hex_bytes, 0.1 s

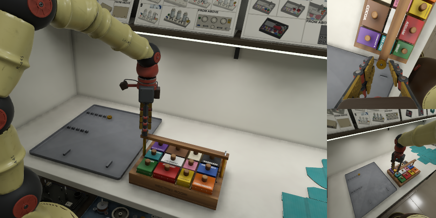R -38 503 841, 0 100 0, 3 0 -100, 38. Base. Camera 1545, 3 45 89, 100 -6 0

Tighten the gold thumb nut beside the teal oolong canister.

8067FC7FE7FE80068BB71800800800
